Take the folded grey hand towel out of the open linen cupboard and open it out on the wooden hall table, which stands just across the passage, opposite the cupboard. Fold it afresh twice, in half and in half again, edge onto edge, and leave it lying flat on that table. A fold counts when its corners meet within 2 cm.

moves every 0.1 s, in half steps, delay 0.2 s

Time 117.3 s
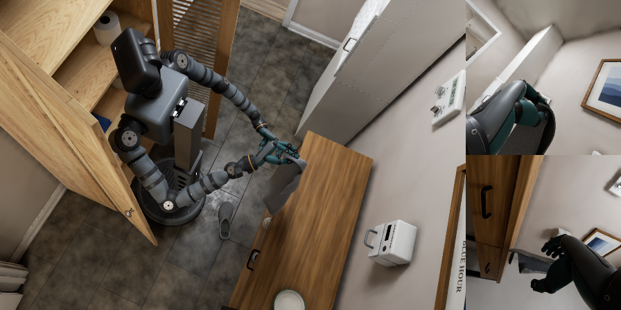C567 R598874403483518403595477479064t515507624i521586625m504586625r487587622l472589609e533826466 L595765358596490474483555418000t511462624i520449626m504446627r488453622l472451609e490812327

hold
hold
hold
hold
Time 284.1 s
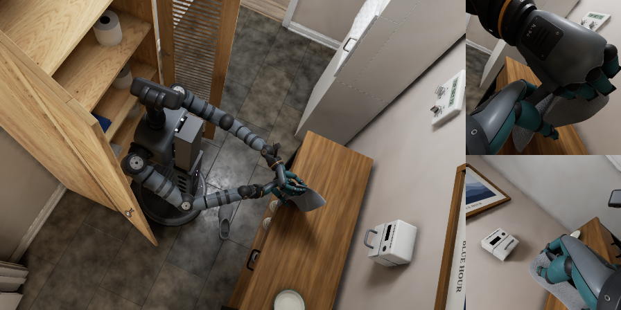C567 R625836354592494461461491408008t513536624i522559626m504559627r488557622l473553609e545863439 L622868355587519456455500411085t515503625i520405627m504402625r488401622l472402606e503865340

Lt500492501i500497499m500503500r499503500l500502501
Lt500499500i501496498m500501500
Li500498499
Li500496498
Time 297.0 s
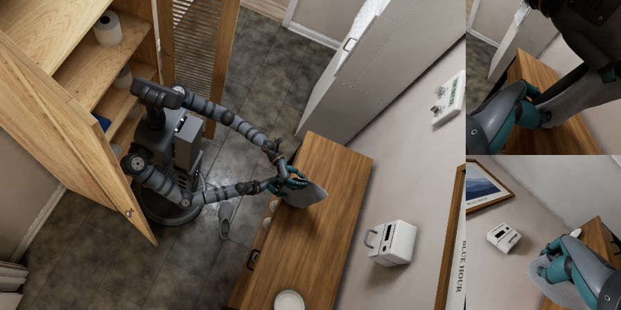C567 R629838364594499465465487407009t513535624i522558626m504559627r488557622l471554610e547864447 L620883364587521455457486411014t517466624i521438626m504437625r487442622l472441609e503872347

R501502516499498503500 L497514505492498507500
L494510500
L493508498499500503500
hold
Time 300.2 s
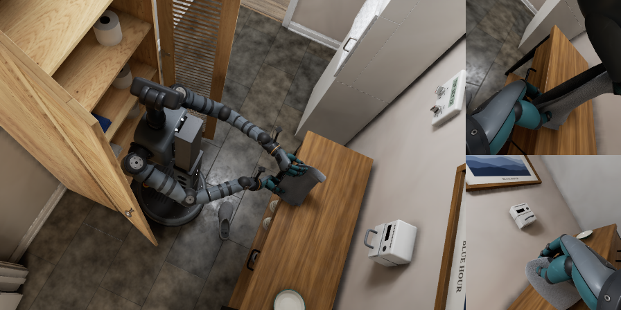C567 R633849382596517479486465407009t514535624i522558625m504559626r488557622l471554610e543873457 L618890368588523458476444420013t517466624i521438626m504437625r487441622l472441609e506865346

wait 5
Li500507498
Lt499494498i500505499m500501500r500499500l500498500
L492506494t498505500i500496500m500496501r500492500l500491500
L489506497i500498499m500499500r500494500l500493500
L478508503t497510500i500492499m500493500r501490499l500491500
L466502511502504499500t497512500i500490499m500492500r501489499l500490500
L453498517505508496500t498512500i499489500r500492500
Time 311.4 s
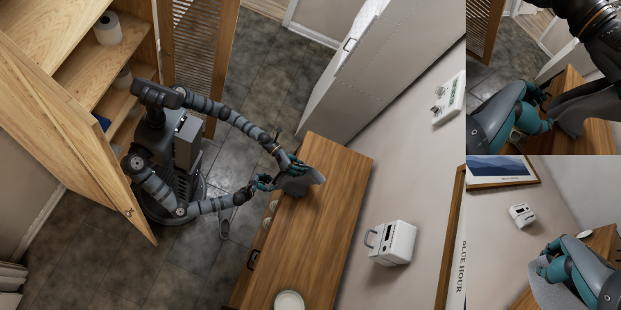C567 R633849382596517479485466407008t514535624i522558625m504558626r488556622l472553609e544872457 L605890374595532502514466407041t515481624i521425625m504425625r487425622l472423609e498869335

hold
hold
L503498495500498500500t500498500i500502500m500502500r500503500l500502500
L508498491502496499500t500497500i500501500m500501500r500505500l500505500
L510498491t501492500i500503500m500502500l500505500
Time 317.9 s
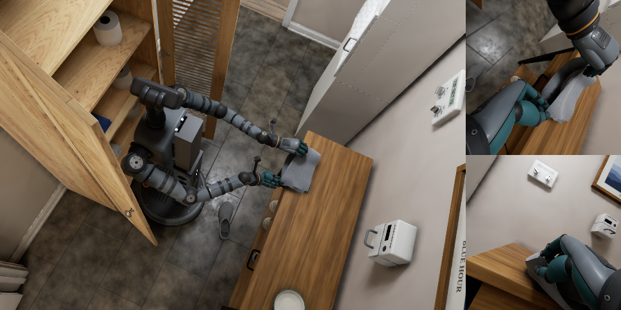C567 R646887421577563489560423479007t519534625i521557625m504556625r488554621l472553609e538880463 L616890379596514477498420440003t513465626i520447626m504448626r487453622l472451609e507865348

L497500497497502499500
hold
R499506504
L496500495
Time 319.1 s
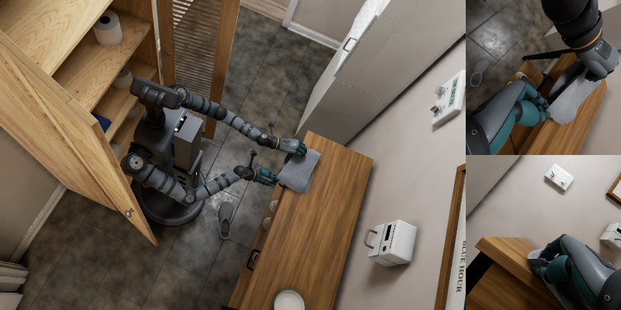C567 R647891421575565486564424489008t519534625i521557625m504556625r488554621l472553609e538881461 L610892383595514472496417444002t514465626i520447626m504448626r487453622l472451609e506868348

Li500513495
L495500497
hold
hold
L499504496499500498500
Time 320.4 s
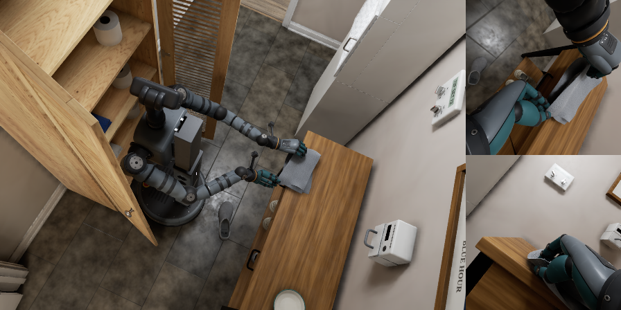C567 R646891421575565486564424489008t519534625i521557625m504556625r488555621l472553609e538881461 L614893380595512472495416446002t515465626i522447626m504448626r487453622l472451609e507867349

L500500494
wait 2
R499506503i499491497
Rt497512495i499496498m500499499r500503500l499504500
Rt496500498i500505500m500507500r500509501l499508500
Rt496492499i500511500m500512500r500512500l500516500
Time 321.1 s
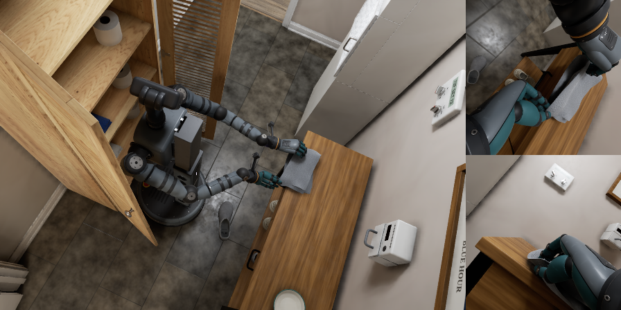C567 R646892421575565486564424489008t519534625i521557625m504557625r488555621l472553609e538881461 L615893379595512472495416446002t515465626i522447626m504448626r487453622l472451609e507866350

Rt497490500i500511501m500511501r500512500
R497498499502500499500t498490501i500510501m500509501l501509500
Rt499489501i500504500m500503500l501505500
Rt499489501i500501500
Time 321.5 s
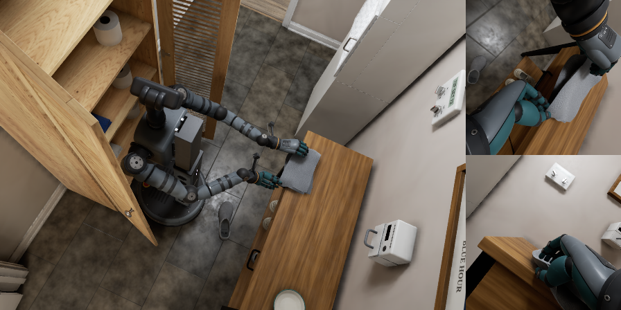C567 R647892422575565487564424489024t515530623i521569626m504569625r488569621l472569609e538880461 L615893379595513471495416446002t515465626i522447626m504448626r487452623l472451609e507866349

R493502498t499488501r500501500l500503500
R484504503502502499500t499485501i500502500m500502500r500503500l500504500e499498517
R471506509t499484502i500503500m500503501r500504500l500504500e495498537 Le501506508
R458502514501502497500t500494501i500505500m500505501r500505500l500505500e489500552
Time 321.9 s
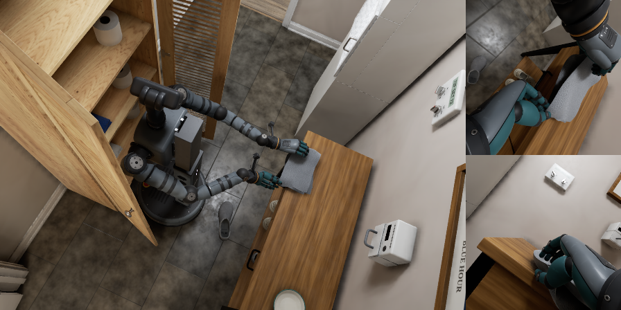C567 R646893422575565488564424488035t515521624i521570626m504570625r488571621l473572609e538881463 L615893379595512471495416446002t515465626i522447626m504448626r487452623l472451609e507866349

R444502516501502496500t501502500e484502560
R431504520499502492500m500502500e475502567
R424506518498504488500t501506500i500499500m500499500r500499500l500499500e471500566
R425510497496508480500t501508499i500496499m500497499r500493500l500493500e472506545
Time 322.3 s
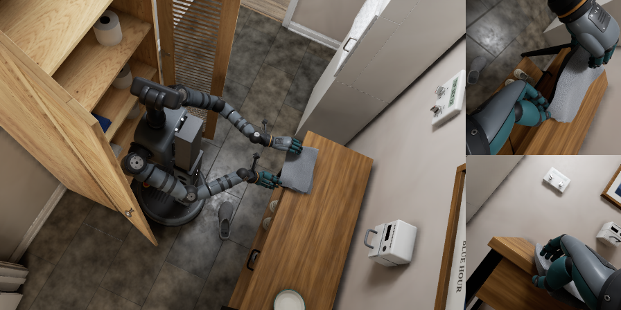C567 R635893426577563487561422487044t515516625i521575626m504575626r488575621l473577609e534881477 L615893379595513471495416446002t515465626i522447626m504448626r487452623l472451609e507867350

R433512474495512472500t500503500i500497500m500497500r500498500l500499500e479512519
R445514448494514468500t500501500i500499500m500499500r500495500l500496500e492514490
R460516435492514469500t500504500i500498500m500499500r500496500l500497500e501520464
R474514433491512471500t500501500m500498500r500498500l500498500e504524448
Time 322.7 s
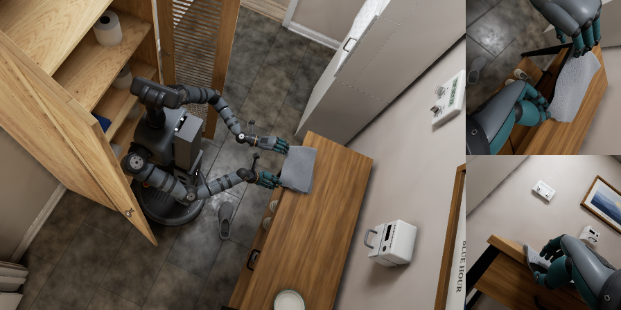C567 R620896420587544476542410487036t515521624i521572625m504572625r488571621l472573609e529883483 L615893379595512471495416446002t515465626i522447626m504448626r487452623l472451609e507867350

R485512442492510475500i500499500m500499500r500499500l500498500
R493504465495506485500t500506499i500496500m500497500
R496500489498502494500t499502500i500499500
Rt500504500i500498500
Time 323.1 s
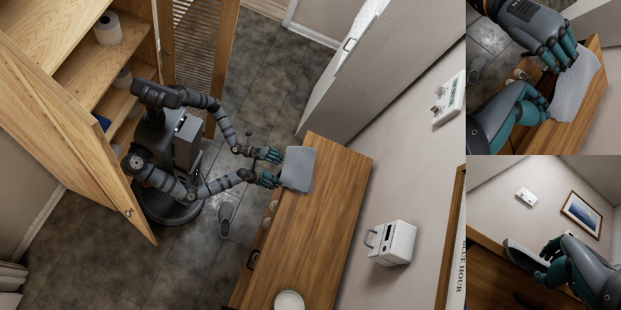C567 R617898410591529469527404489032t516524624i521570625m504571625r488569621l472571609e530887474 L615893379595513471495416446002t515465626i522447626m504448626r487452623l472451609e507867350

Rt500509498i500495499m500497499
Rt500502500i500499500m500499500
Rt500498500
R499498498
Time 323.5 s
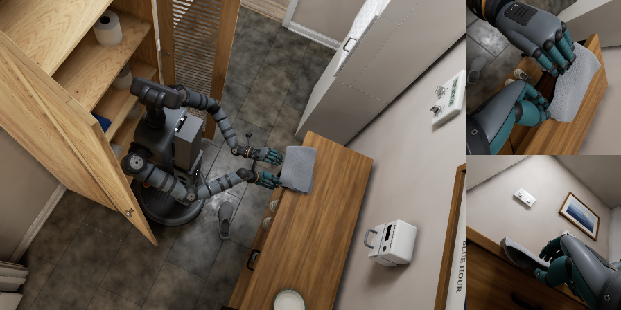C567 R617898410591529469527404490020t515532623i521566625m504567625r488569621l472570609e530887473 L615893379595512471495416446002t515465626i522447626m504448626r487452623l472451609e507867350

R501498497t500496501
hold
hold
hold
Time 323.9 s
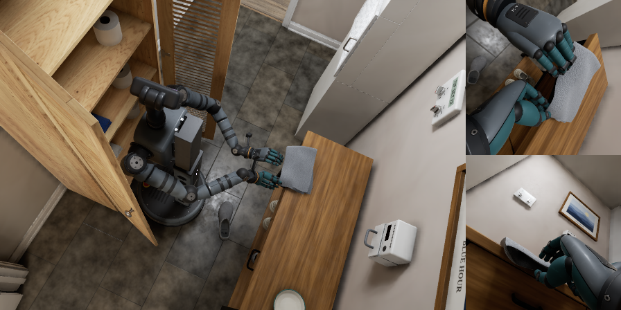C567 R618898409591529469527404490027t515526624i521567625m504568625r488569621l472570609e530887473 L615893379595513471495416446002t515465626i522447626m504448626r487452623l472451609e507867350

R492504501516504497500t500498500i500502500m500502500r500502500l500502500
R486510502530506495500
R484512503535508493500i500502500
R484510503535508493500
R488510502534508493500
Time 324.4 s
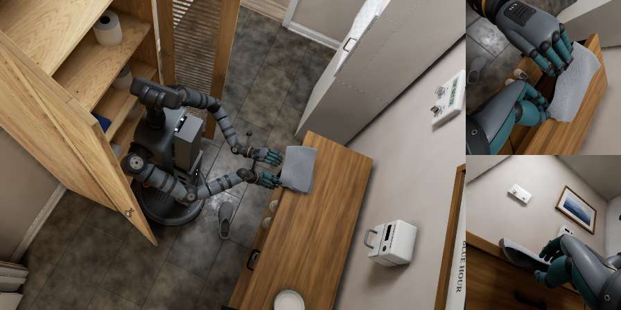C567 R616899410591531471524406475030t515524625i521569625m504570625r488570621l472572609e530885477 L615893379595512471495416446002t515465626i522447626m504448626r487452623l472451609e507867350

R489510499534508493500
R489508499535508493500
R490506501535508491500
R492508501533508491500
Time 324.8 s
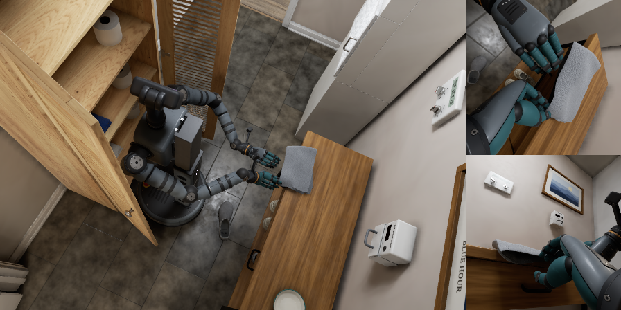C567 R614902410591533474517415450031t515524625i521570625m504570625r488571621l472572609e530882482 L615893379595513471495416446002t515465626i522447626m504448626r487452623l472451609e507867350

R493508498534508493500
R493508498534508493500
R494506500535508491500
R493508498535510491500
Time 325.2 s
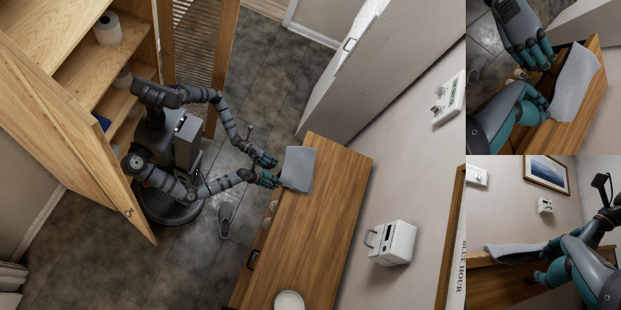C567 R613904411591534478507433426031t515524625i521570625m504570625r488571621l472572609e531879485 L615893379595512471495416446002t515465626i522447626m504448626r487452623l472451609e507867350

R495508497533510491500
R494506496533510491500
R496506495532510489500e502492506
R496506493532510489500
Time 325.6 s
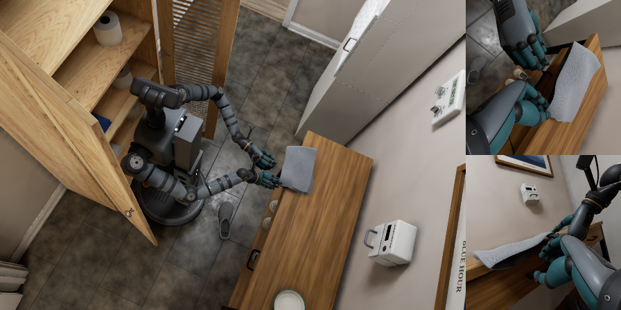C567 R612906411592533479498451413031t515524625i521570625m504570625r488571621l472572609e532875488 L615893379595512471495416446002t515465626i522447626m504448626r487452623l472451609e507867350

R496504493532510489500
R495502491532512489500
R496502489530512490500
R496502493519506494500
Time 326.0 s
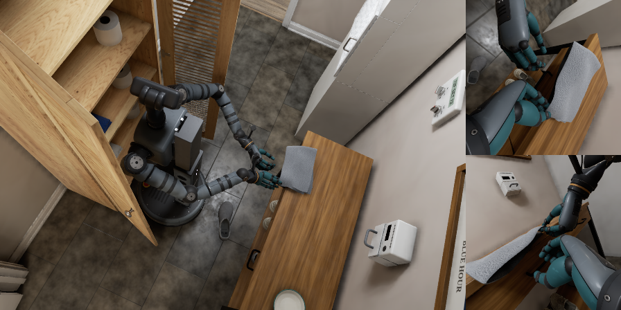C567 R612907409593530480487475404031t515524625i521570625m504570625r488571621l472572609e533873489 L615893379595513471495416446002t515465626i522447626m504448626r487452623l472451609e507867350

R497500497506502498500
hold
hold
hold
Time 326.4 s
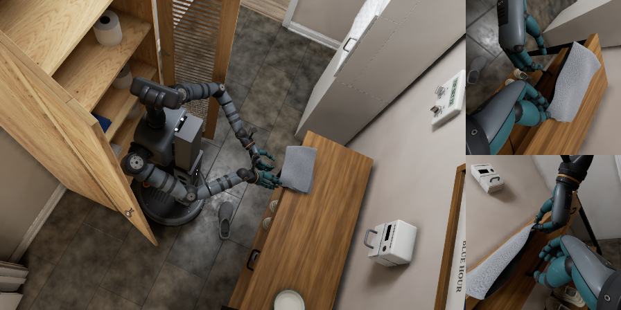C567 R611908408593529479482487402031t515524625i521570625m504570625r488571621l472572609e534873489 L615893379595512471495416446002t515465626i522447626m504448626r487452623l472451609e507867350

hold
R495496497
hold
hold
hold
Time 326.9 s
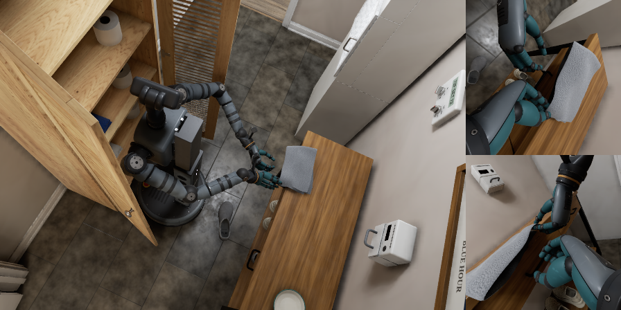C567 R611908408593529479482486403031t515524625i521570625m504570625r488571621l472572609e534873489 L615893379595512471495416446002t515465626i522447626m504448626r487452623l472451609e507867350

R496500495513506496500 L496496499
R496502489527512491500 L496492499500498500500
R498500486532514488500 L497490497
R498498488532514488500 L497492497503500501500
R496496489530516488500 L495492497503500501500
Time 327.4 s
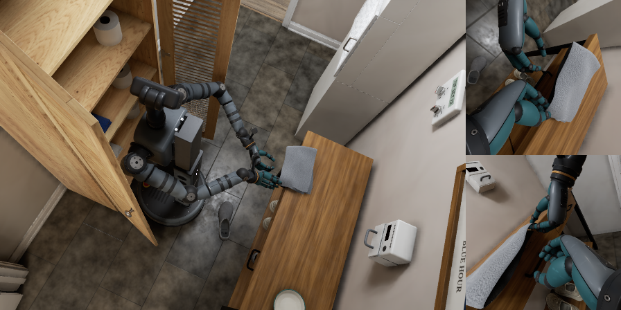C567 R611908406593527477475503403031t515524625i521570625m504570625r488571621l472572609e535871489 L615892379595513472495416446002t515465626i522447626m504448626r487452623l472451609e507866349

R496494487530516488500e506498498 L495490497
R496492489529516486500e498508494 L495490497502498499500
R497494490529516486500e500506494 L495492497
R497490490529518486500e504500494 L495492497
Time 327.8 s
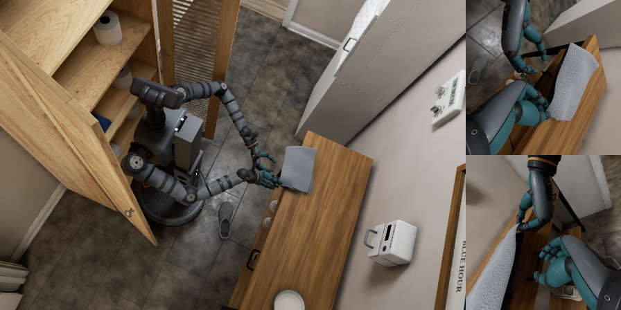C567 R611908404593524472466525409031t515524625i521570625m504570625r488571621l472572609e535870489 L615891378595514473496417445002t515465626i522447626m504448626r487452623l472451609e507866348

R499486492527518485500e506496494 L495492497501498502500
R499486496526516483500e509490495 L495490497
R499484498526516483500e510486497 L497492497
R501482504528516483500 L496492499502498499500
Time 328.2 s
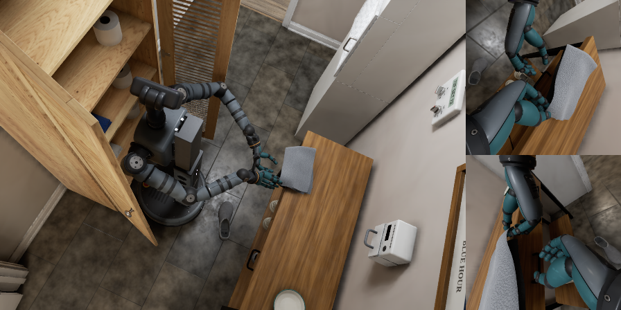C567 R612905402591520464459550424031t515524625i521570625m504570625r488571621l472572609e536869488 L614889378595515474498417444002t515465626i522447626m504448626r487452623l472451609e507865347

R505478509528516483500 L496492499
R507476515525514481500e505486503 L495492497
R506474517524512482500e501492504 L495492497503500501500e501504504
R502482512515508489500e501496502
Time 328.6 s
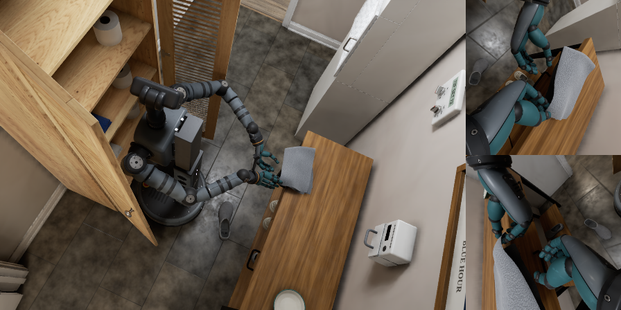C567 R613901404589516456459570441031t515524625i521570625m504570625r488571621l472572609e538865489 L614887378596515475498418443002t515465626i522447626m504448627r487452623l472451609e507864346

hold
hold
hold
R500506481502512493500t500501500r500499500l500499500 L501490496e504498507
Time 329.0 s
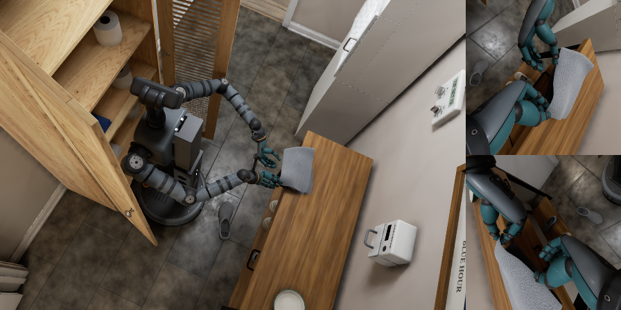C567 R614899406588514454460576448031t515524625i521570625m504570625r488571621l472572609e538864490 L614887378596516475499418443002t515465626i522447626m504448627r487452623l472451609e506865347

R503514465501522485500t500502500i500498500m500498500r500498500l500498500 L501484491501500502500e505498509
R511512456500524481500t500505499m500499500 L503482491501500504500e507498515
R514510460503520482500t500501500m500498500 L504484492501500504500e507496517
R507506475503510489500 Le506498513
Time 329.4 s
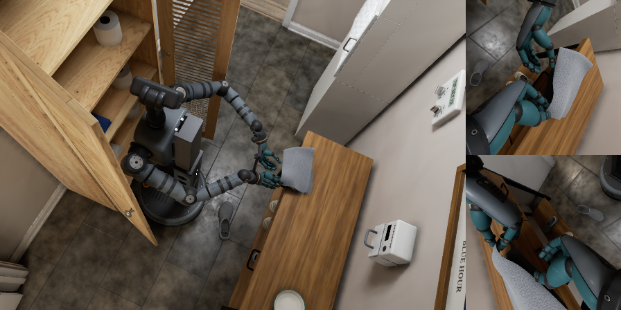C567 R615901401583508445461579452029t515525624i521569625m504569625r488569621l472571609e539868484 L615885377595517475500418442002t515465626i522447626m504448627r487452623l472451609e507865348

R499502492
L496498499500500500500
hold
hold
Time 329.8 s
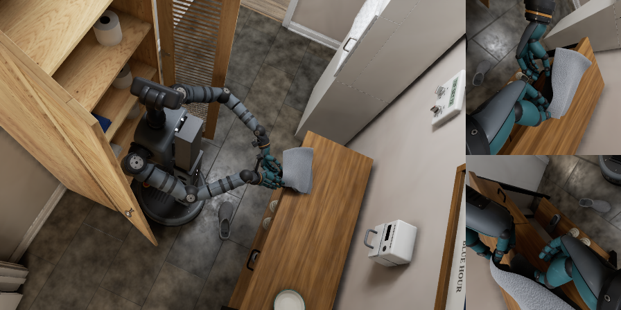C567 R617902396580503440463582456027t515526624i521568625m504568625r488569621l472570609e540870480 L615884376595519475501419442002t515465626i522447626m504448627r487452623l472451609e508865349

R506500494499502498500t500499500i500502500m500502500r500501500l500502500
R515504487499502496500
R518502484499502496500i500501500
R520500485499500496500t500501500m500499500r500499500l500498500
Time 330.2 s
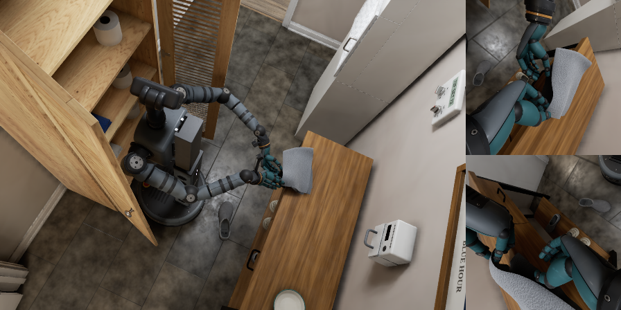C567 R618902395579503439463582456028t515525624i521569625m504569625r488569621l472571609e541871477 L615884376595519475501419442002t515465626i522447626m504448627r487452623l472451609e508865349

R520496485499500496500t501505499i500498500r500494500l500494500
R517492486t500502500m500498500r500498500l500498500
R511490490r500497500l500497500
R505492496t500503500i500499500m500499500r500498500l500497500
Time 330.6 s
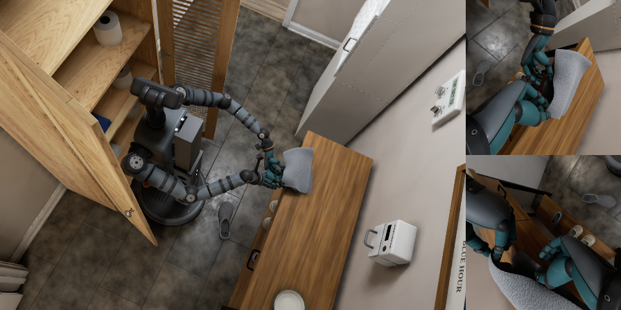C567 R624902391579500438465582455025t515528624i521568625m504568625r488566622l472568610e543871470 L615884376595519475501419442002t515465626i522447626m504448627r487452623l472451609e508865349

R499494498t501509498i500496499m500497499r500497500
R497494499t501514496i500493498m500496499r500497500
Rt501512497m500496499l500498500
Ri500495499r500498500
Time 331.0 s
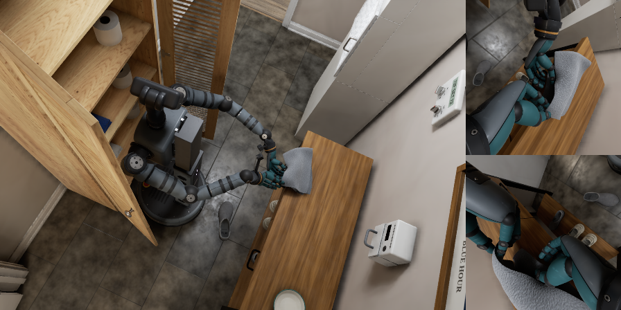C567 R625901391579500439465582455016t516534623i521565624m504565625r488563621l472565610e543870469 L615884376595519475501418442002t515465626i522447626m504448627r487452623l472451609e508865349

R496498499t500506498
Ri500495499m500498499r500498500l500498500
Rt500505498m500498500r500498500
hold
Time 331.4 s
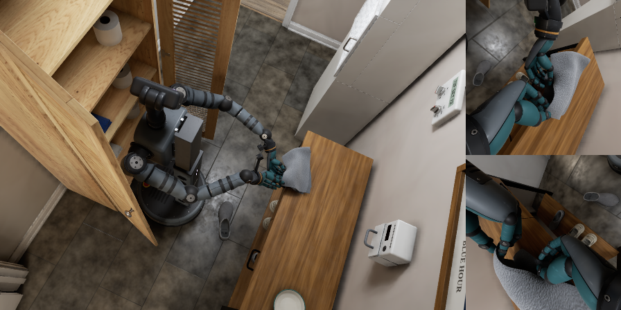C567 R625901391579500439465582455009t517539622i521563624m504563624r488562621l472564610e543870469 L615884376595519475501419442002t515465626i522447626m504448627r487452623l472451609e508865349

Ri500496499
Rt500504499m500499500l500499500
Rr500499500
Rt500505499i500496499m500499500
Ri500495499m500498500 L496504499
L492516502497502499500
Rt500506498r500499500l500499500 L489526506495504497500
